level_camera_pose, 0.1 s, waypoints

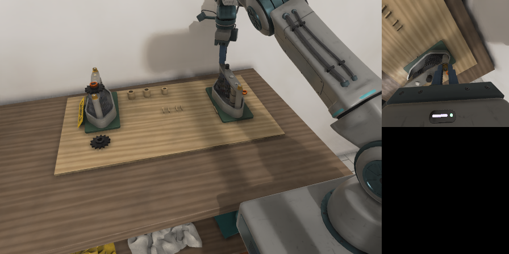R 114 466 946, 0 100 0, 27 0 96, 12. Base. Camera 613, 0 64 77, 100 1 0
R529616487500600500527500596012 B500500500

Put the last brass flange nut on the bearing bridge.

R529617487500600500582500557000
